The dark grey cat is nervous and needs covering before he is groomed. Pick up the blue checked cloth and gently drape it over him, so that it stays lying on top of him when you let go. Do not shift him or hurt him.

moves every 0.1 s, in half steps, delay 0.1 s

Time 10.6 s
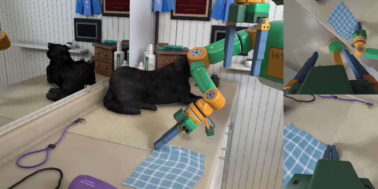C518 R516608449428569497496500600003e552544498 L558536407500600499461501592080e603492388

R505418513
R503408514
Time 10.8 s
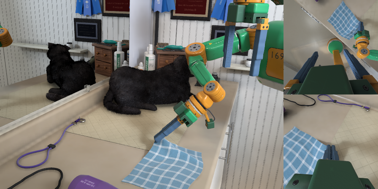C518 R516600451428569496495500600002e551539501 L559535407500600499461501592080e603492388

R501404514
R501402516502500500500
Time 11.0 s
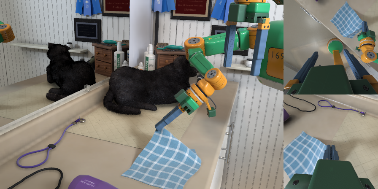C518 R516590452428569496495501600002e550533504 L559535408500600499461501592080e603492388

R502400520502498500500
R501400526500498502500
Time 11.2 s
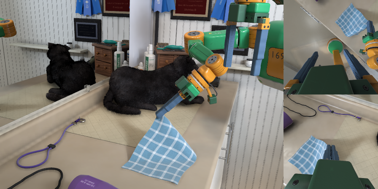C518 R516580454429570496494500600002e550528507 L559535407500600499461501592080e603492388

R503402536
R503406544500500502500
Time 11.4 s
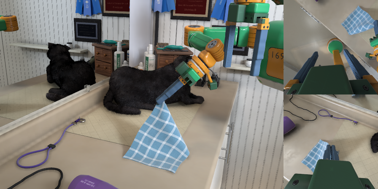C518 R516569457428570495493500600002e551523511 L559535407500600499461501592080e603492388

R503408555
R502414563500498500500
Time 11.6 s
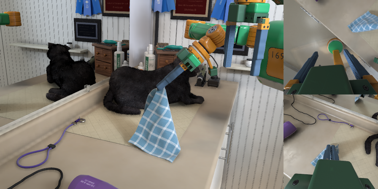C518 R516559462428569495493501600002e553518517 L559535408500600499461501592080e603492388

R502420571
R501424579502500502500
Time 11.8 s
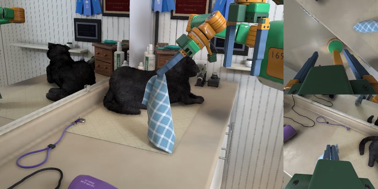C518 R516550469429570493492501600002e557516525 L559535407500600499461501592080e603492388

R503432585502500502500
R503438589502498502500
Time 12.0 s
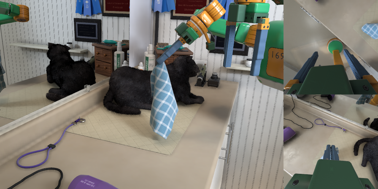C518 R515543478429570493491501600002e563515532 L559535408500600499461501592080e603492388

R502442593
R503446595502500502500
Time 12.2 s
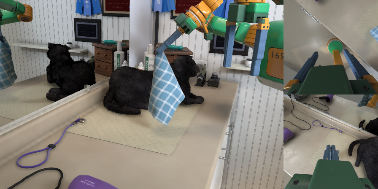C518 R515536487429570493490501600002e568516538 L559535408500600499461501592080e603492388

R503452595500500502500
R505458595500498502500
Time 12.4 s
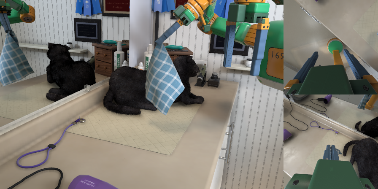C518 R515531497429570492490501599002e574518543 L559535408500600499461501592080e603492388

R505466595
R504474593502500502500
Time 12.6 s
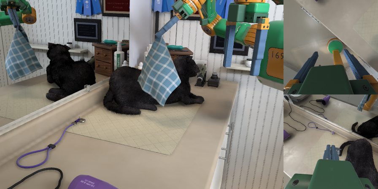C518 R514527508429569491488501599002e578520546 L559535408500600499461501592080e603492388

R504484591502500502500
R503492585502498502500
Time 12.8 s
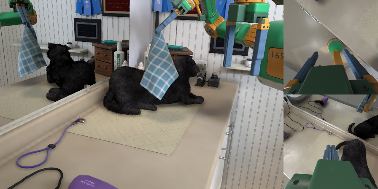C518 R514524518429569490488501599002e581522547 L559535408500600499461501592080e603492388

R502498573
R504502560
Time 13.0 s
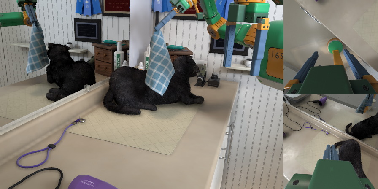C518 R514524526429569489486501599002e584523549 L559535408500600499461501592080e603492388

R503502546502500502500
R505500534
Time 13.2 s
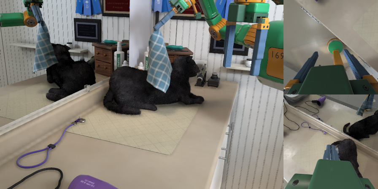C518 R514524532429569490487501599002e585524549 L559535408500600499461501592080e603492388

R503498518
hold
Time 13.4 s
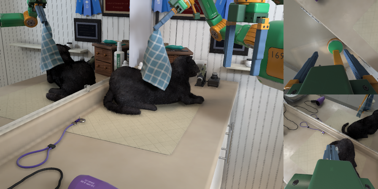C518 R514524536429569490486501599002e586524549 L559535408500600499461501592080e603492388

hold
hold
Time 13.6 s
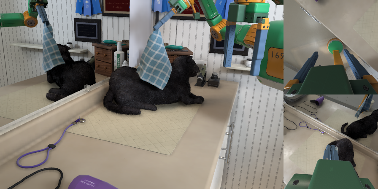C518 R513524536428569490487500599002e586524549 L559535408500600499461501592080e603492388

hold
hold
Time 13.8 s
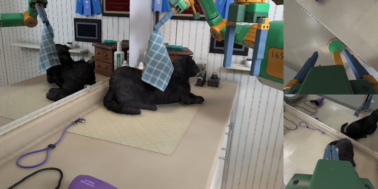C518 R513524536428569490487500599002e586524549 L559535408500600499461501592080e603492388

R505498497
hold
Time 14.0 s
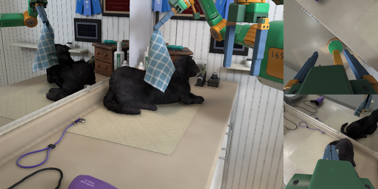C518 R513524536428569490487500599002e586524549 L559535408500600499461501592080e603492388

hold
hold
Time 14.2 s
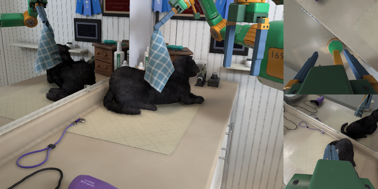C518 R514524536428569490487500599002e586524549 L559535408500600499461501592080e603492388

hold
hold
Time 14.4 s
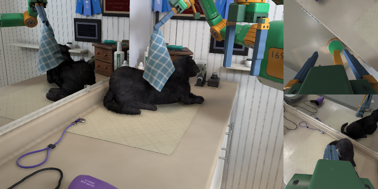C518 R514524536428569490487500599002e586524549 L559535408500600499461501592080e603492388

R504498499
hold
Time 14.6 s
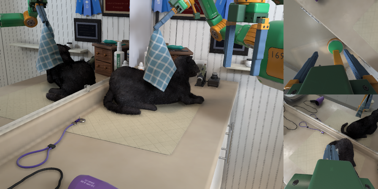C518 R514524536428569490487500599002e586524549 L559535408500600499461501592080e603492388

hold
hold
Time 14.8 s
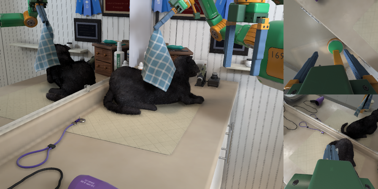C518 R514524536428569490487500599002e586524549 L559535408500600499461501592080e603492388

hold
hold
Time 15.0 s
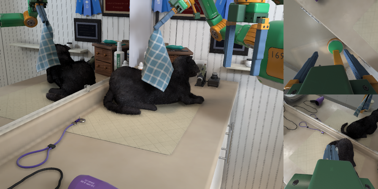C518 R514524536428569490487500599002e586524549 L559535408500600499461501592080e603492388

hold
hold
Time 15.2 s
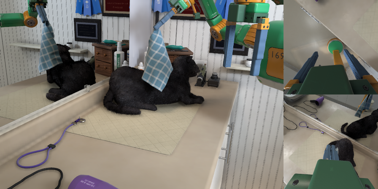C518 R514524536428569490487500599002e586524549 L559535408500600499461501592080e603492388

hold
hold
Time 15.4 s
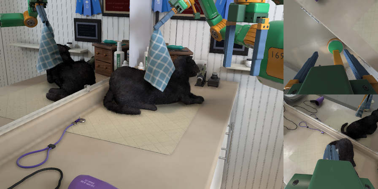C518 R514524536428569490487500599002e586524549 L559535408500600499461501592080e603492388

hold
hold
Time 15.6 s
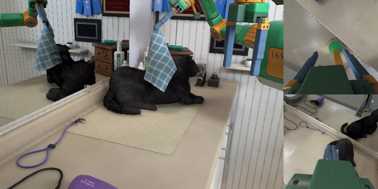C518 R514524536428569490487500599002e586524549 L559535408500600499461501592080e603492388

hold
hold
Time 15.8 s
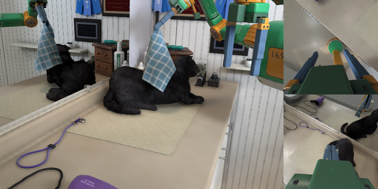C518 R514524536428569490487500599002e586524549 L559535408500600499461501592080e603492388

hold
hold
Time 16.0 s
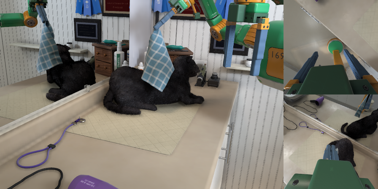C518 R514524536428569490487500599002e586524549 L559535408500600499461501592080e603492388

hold
hold
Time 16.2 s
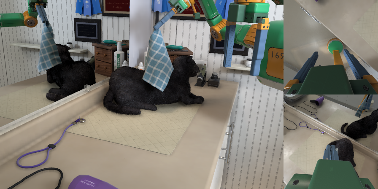C518 R514524536428569490487500599002e586524549 L559535408500600499461501592080e603492388

hold
hold
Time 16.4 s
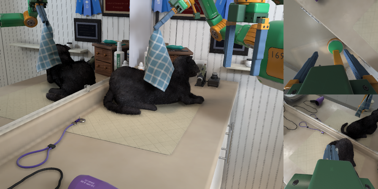C518 R514524536428569490487500599002e586524549 L559535408500600499461501592080e603492388

hold
hold
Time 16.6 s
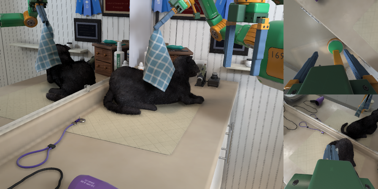C518 R514524536428569490487500599002e586524549 L559535408500600499461501592080e603492388

hold
hold
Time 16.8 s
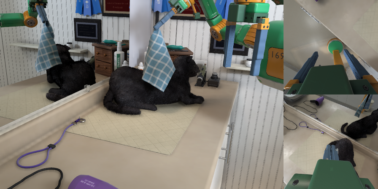C518 R514524536428569490487500599002e586524549 L559535408500600499461501592080e603492388

hold
hold
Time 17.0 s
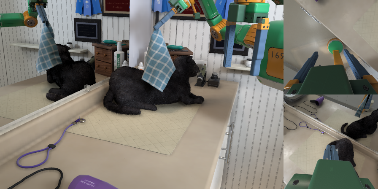C518 R514524536428569490487500599002e586524549 L559535408500600499461501592080e603492388

hold
hold
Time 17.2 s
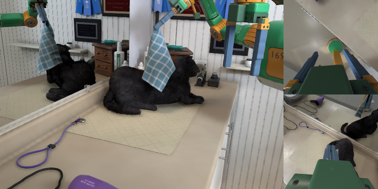C518 R514524536428569490487500599002e586524549 L559535408500600499461501592080e603492388

hold
hold
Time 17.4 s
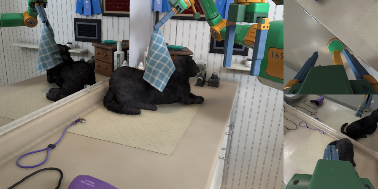C518 R514524536428569490487500599002e586524549 L559535408500600499461501592080e603492388

hold
hold
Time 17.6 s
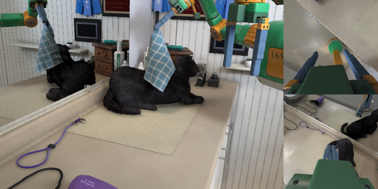C518 R514524536428569490487500599002e586524549 L559535408500600499461501592080e603492388

hold
hold
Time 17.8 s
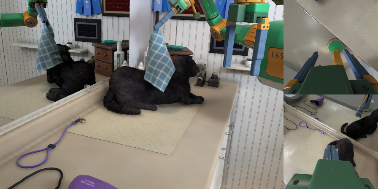C518 R514524536428569490487500599002e586524549 L559535408500600499461501592080e603492388

hold
hold
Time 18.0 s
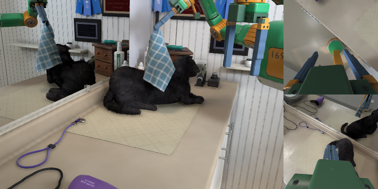C518 R514524536428569490487500599002e586524549 L559535408500600499461501592080e603492388

hold
hold
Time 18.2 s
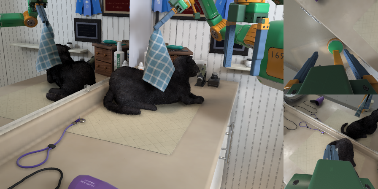C518 R514524536428569490487500599002e586524549 L559535408500600499461501592080e603492388

hold
hold
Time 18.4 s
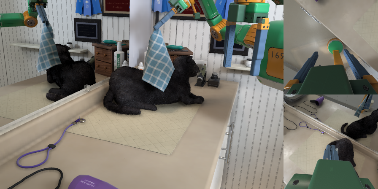C518 R514524536428569490487500599002e586524549 L559535408500600499461501592080e603492388

hold
R500512518500504500500
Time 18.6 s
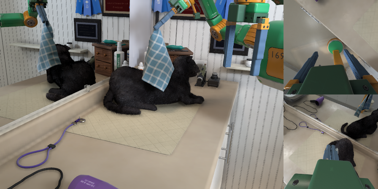C518 R514524536428569490487500599002e586524549 L559535408500600499461501592080e603492388

R497524537500508500500
R496534552500514500500
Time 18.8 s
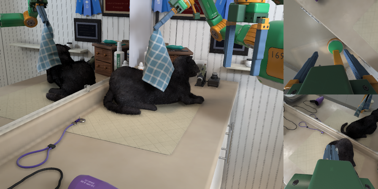C518 R513526538428569491488500599002e588525550 L559535408500600499461501592080e603492388

R493540558502518500500
R494544562502520500500
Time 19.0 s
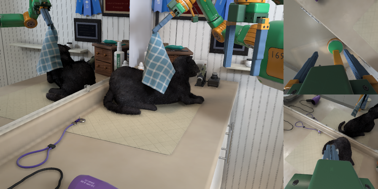C518 R512530544428569495494501600002e590526551 L559535408500600499461501592080e603492388

R494546564502522500500
R494548562500526500500
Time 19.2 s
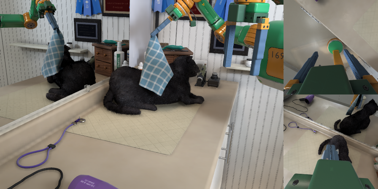C518 R511535551428569500501500600002e593527551 L559535408500600499461501592080e603492388

R494550562500528500500
R494550560502528500500
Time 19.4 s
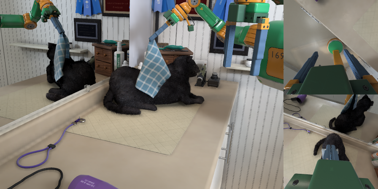C518 R509541558428570507510501599002e595528552 L559535408500600499461501592080e603492388

R494548560502528500500
R495546558500526502500
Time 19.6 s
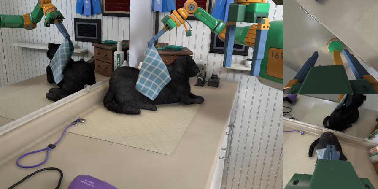C518 R508546564430570514520500598002e596528552 L559535408500600499461501592080e603492388

R495544556500526500500
R497538556502524500500
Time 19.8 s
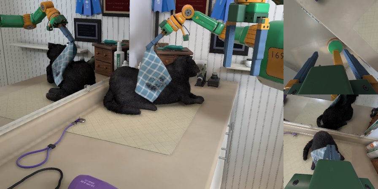C518 R507551571431569520529501596002e596528552 L559535408500600499461501592080e603492388

R496534552502522500500
R496532550500522502500
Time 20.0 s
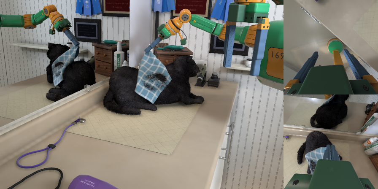C518 R506555577433570526536500593002e595528552 L559535408500600499461501592080e603492388

R495530548500522500500
R496528544502518500500
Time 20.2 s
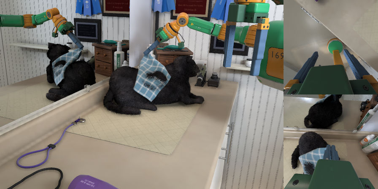C518 R505559582435569531543500590002e592527551 L559535408500600499461501592080e603492388

R498524539502516500500
R498520533500514502500
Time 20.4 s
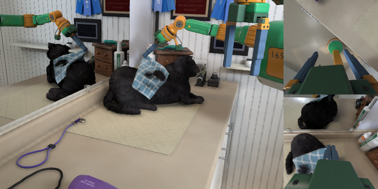C518 R504562587437570535549500587002e590527551 L559535408500600499461501592080e603492388

R498514523500512502500
R500506512
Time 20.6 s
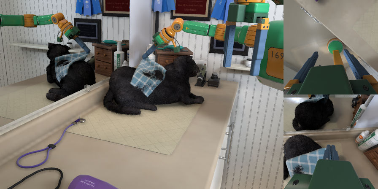C518 R504565591439569538553500585002e589527550 L559535408500600499461501592080e603492388

hold
hold
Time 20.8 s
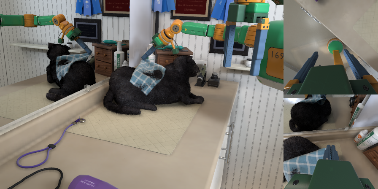C518 R503565592439569539554500584002e588526550 L559535408500600499461501592080e603492388

hold
R493502495
